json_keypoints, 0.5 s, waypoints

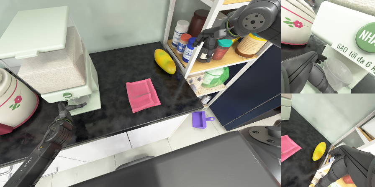R 438 -366 281, 0 0 -100, 100 0 0, 81, tips 13 -10 103, 18 89 104, 3 90 105, -11 90 102, -24 88 86. L 514 205 63, 70 -63 -34, -67 -74 0, 81, tips 13 18 99, 18 -95 102, 3 -97 101, -11 -97 98, -23 -93 82. Camera 121 -21 577, 54 -16 -83, -28 -96 0
{"right": {"points": [438.1, -365.8, 401.4, 387.5, -365.6, 281.5, 488.1, -365.6, 281.3], "thumb": [12.5, -10.3, 103.3], "index": [17.8, 89.0, 104.3], "middle": [3.3, 89.6, 105.3], "ring": [-10.6, 89.9, 102.2], "little": [-23.7, 87.8, 85.8]}, "left": {"points": [429.8, 280.1, 104.5, 479.9, 167.3, 63.3, 547.2, 242.0, 63.0], "thumb": [12.6, 17.7, 98.9], "index": [17.7, -95.2, 101.6], "middle": [3.2, -97.2, 100.8], "ring": [-10.6, -97.3, 97.6], "little": [-23.3, -93.3, 81.9]}}

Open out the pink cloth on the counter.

{"right": {"points": [437.6, -366.1, 401.5, 387.1, -366.0, 281.6, 487.7, -365.9, 281.5]}, "left": {"points": [375.5, 329.4, 110.4, 425.6, 216.6, 69.2, 492.9, 291.4, 69.1], "thumb": [12.6, 19.6, 98.1], "index": [17.6, -99.0, 98.2], "middle": [3.2, -98.8, 99.7], "ring": [-10.6, -99.5, 96.5], "little": [-23.4, -95.6, 79.7]}}
